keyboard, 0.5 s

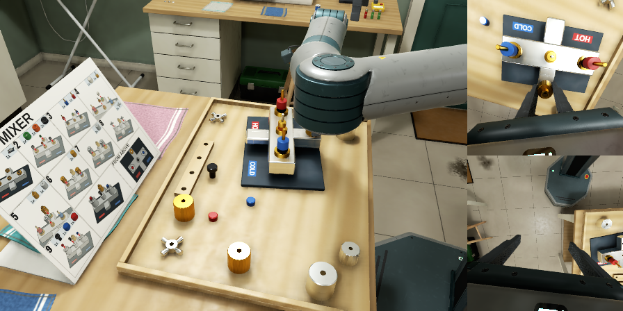R 379 423 1232, 0 100 0, -42 0 -91, 128. L 201 590 855, -1 100 0, -23 0 97, 36. Base. Camera 687, 0 63 78, 100 0 0

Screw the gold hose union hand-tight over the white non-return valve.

L> a1 f1 s2 e5 x8
